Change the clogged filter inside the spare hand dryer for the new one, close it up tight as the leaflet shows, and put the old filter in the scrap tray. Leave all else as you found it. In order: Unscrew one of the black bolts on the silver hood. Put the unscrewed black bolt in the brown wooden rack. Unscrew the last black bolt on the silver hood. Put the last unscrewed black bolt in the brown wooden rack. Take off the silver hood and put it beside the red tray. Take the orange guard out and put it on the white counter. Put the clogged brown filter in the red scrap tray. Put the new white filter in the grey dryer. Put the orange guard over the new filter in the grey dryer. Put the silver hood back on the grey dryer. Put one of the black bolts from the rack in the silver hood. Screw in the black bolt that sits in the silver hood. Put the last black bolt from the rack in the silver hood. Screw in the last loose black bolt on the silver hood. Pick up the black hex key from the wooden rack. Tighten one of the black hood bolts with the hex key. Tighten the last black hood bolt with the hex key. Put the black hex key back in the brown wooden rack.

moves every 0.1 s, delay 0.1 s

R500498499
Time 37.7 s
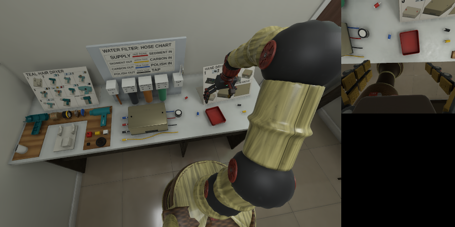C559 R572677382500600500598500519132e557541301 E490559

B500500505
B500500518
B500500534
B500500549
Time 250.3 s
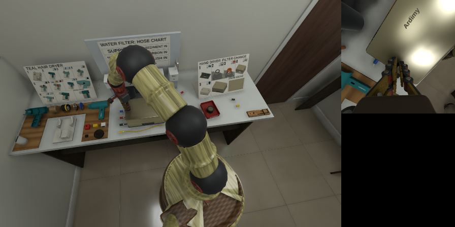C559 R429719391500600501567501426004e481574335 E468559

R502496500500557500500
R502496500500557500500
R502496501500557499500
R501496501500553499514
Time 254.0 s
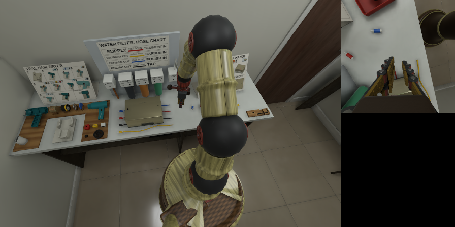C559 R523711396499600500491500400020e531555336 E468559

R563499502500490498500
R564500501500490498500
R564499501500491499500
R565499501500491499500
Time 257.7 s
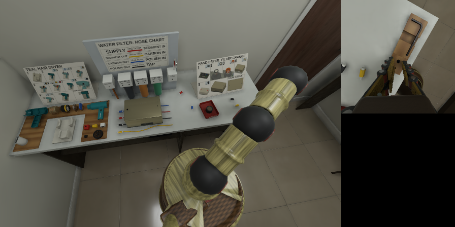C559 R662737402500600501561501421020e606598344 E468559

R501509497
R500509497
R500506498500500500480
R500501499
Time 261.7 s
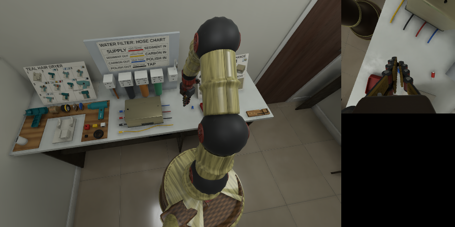C559 R525712400501600500431501572004e530557337 E468559

R436500497500458501500
R439501499500459502500
R444502500500462502500
R455503500500470501500
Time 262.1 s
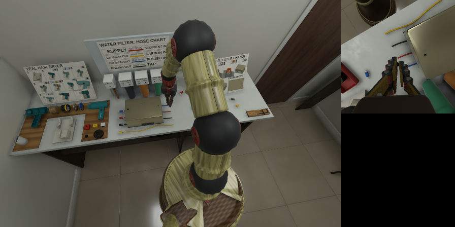C559 R501712399502600500403502525004e517559337 E468559

R467503500500477501500
R481503499500486501500
R491501500500493501500
R497499500500497501500
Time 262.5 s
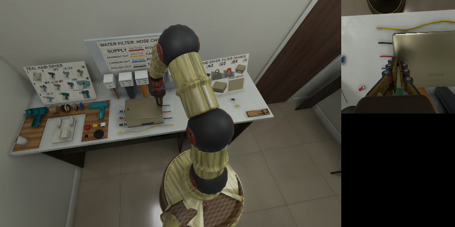C559 R483714399501600500402501482004e510561338 E468559

hold
hold
hold
R501499499
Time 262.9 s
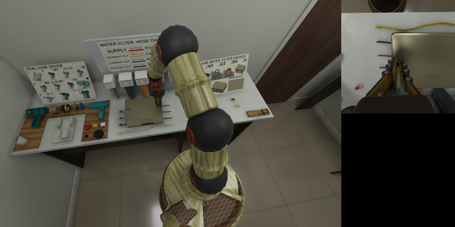C559 R482714399501600500402501480004e509562338 E468559

R502500499
hold
R502499499
hold
hold
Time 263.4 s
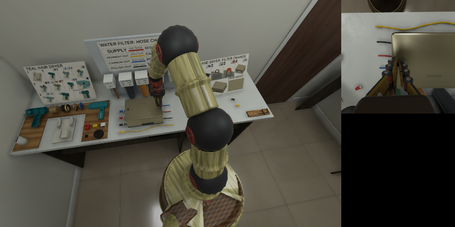C559 R482715399501600500402501480004e509562338 E468559

hold
R499499500
R498499501
R497500502
R496502503
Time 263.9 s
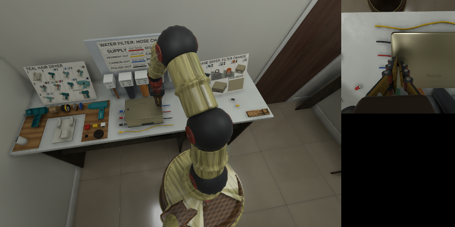C559 R481715399501600500402501480004e508562339 E468559

R497503502
R499503500
R500502499
R501502498
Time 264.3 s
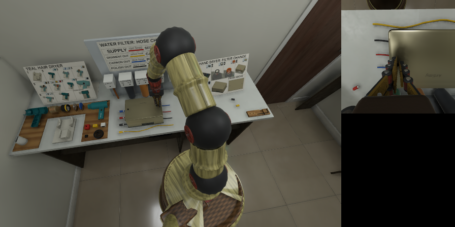C559 R480717400501600499402501480004e508564340 E468559

R501501499
R501501499
hold
Re497499507
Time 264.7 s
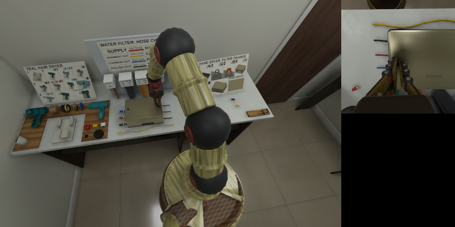C559 R480718400501600500402501480004e507565340 E468559

hold
hold
R502499499500523500500
R502499500500546500500
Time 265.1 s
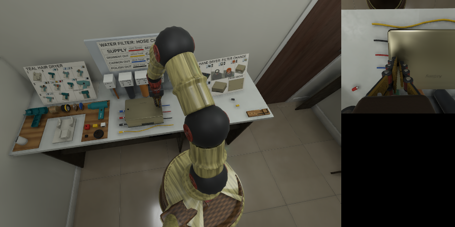C559 R480718400501600500401500483004e507564341 E468559

R502499500500555500500
R502499500500556500500
R502499499500556500500
R502499499500556500500
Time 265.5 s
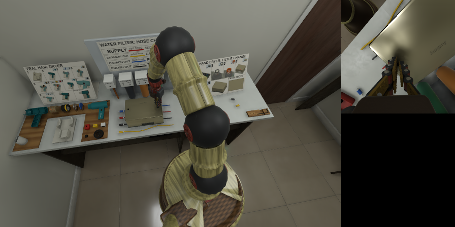C559 R480718401500600499421500561004e507564341 E468559

R502499499500556500500
R502499499500556500500
R502499499500556500500
R502499499500556500500
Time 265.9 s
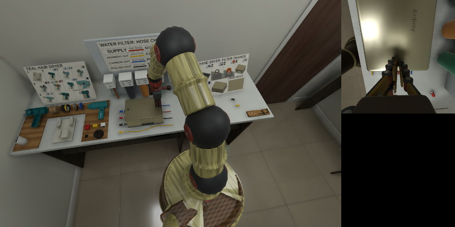C559 R481718400499600500482500598004e507564341 E468559

R502499499499555500500
R502499499499555500500
R502499499500556500500
R502499498500556500500
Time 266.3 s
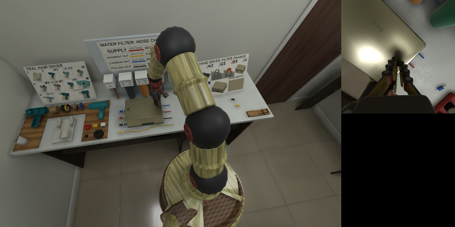C559 R481718400499600500560500580004e508564341 E468559

R502499498500556500500
R502499498500556500500
R502499498500556500500
R501499498500556501500
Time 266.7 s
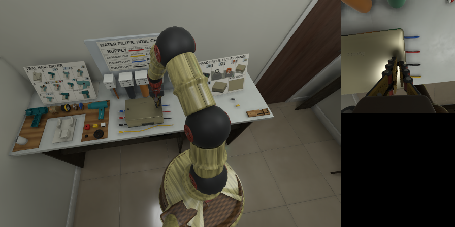C559 R481718400500600501600500498004e508564340 E468559

R501499499500556501500
R502499499500556500500
R501499499500556500500
R501499498500556501500
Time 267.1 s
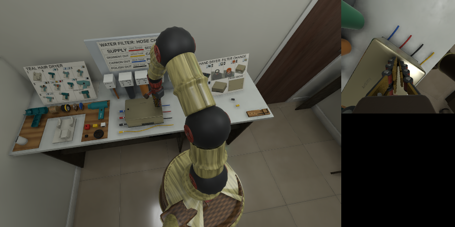C559 R481718400500600501566500425004e508564340 E468559

R501499499500556501500
R501499499500556500500
R501499499500555500500
R501499499500555500500
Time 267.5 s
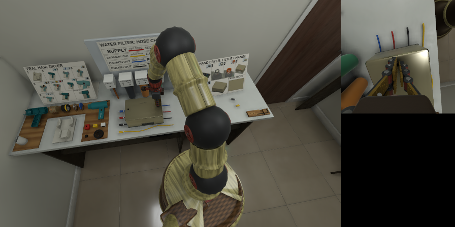C559 R480718400500600501488501401004e508564340 E468559

R501499499500556500500
R501498499500552500514
R502498499500533500500
hold
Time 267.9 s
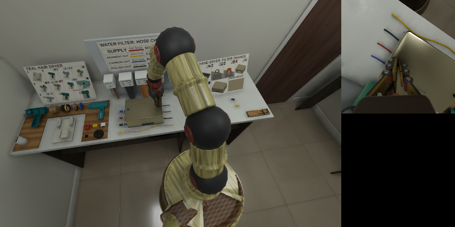C559 R480718400500600500426500432004e507564340 E468559

hold
hold
hold
R500499500500500500500
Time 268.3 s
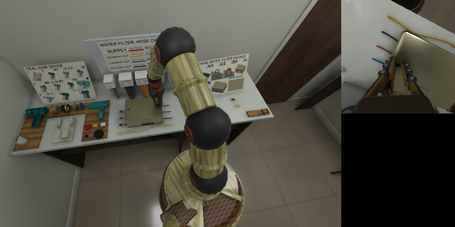C559 R480718400500600500420500440020e507564340 E468559

hold
R500499500500496500500
R501498499500476500500
R502498499500456500500
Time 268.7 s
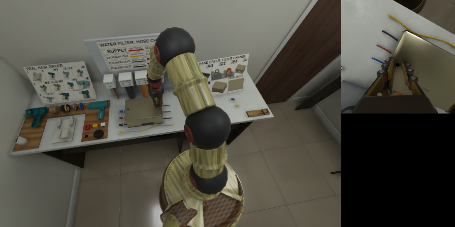C559 R480718400500600500421500439020e507564340 E468559

R502498499500446500500
R502499499500445500500
R502499499500444500500
R502499499500444500500
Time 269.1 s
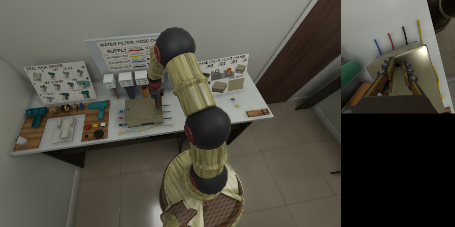C559 R480718400500600500492500400020e507564340 E468559

R501498499500444500500
R501498499500444500500
R501498500500444500500
R502499500500445500500
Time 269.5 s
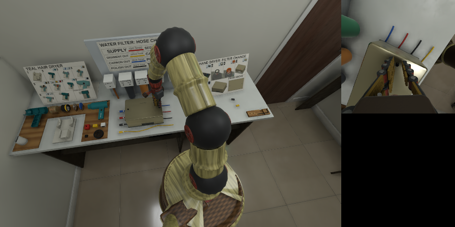C559 R481718399500600501569500428020e508564340 E468559

R502499500500445500500
R501498499500444500500
R500498499500444500500
R500499500500444500500
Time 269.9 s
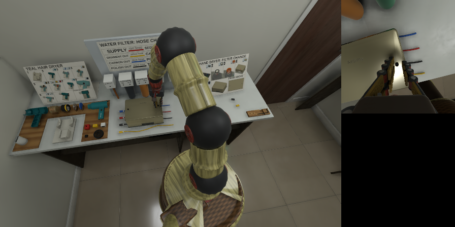C559 R481718400500600500600500503020e508564340 E468559

R500499500500444500500
R500498500500444500500
R500498499500444500500
R501498499500444500500
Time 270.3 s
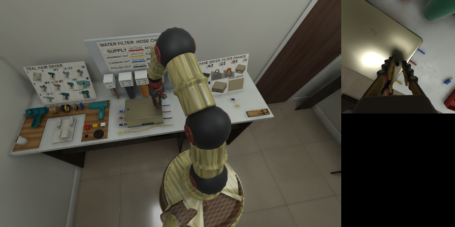C559 R481718400499600500565501576020e508565340 E468559

R501499499500444500500
R500499500500445500500
R500499500500445500500
R500498499501444500500
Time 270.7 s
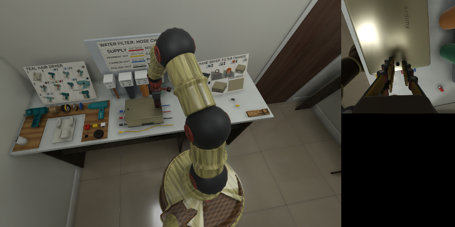C559 R481718400500600499488501599020e507565341 E468559

R500498499501444500500
R500498498500444500500
R501498499500444500500
R501499499500444500480
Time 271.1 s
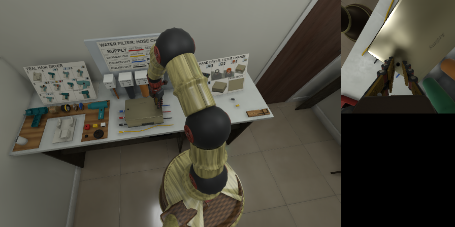C559 R480718400500600500418501557020e507565340 E468559

R501499499500444500500
R500499498500448500500
R500498499500468500500
R501498499500489500500
